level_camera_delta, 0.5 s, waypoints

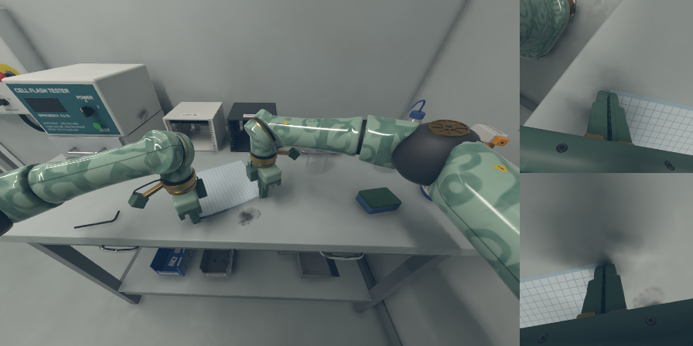R 10 389 367, 0 100 1, 45 0 -89, 2. L -172 389 277, 1 100 0, -45 0 89, 2. Camera 1302, 0 64 77, 100 0 0

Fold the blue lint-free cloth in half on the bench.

R495481458500513500501 L489480480500513500499
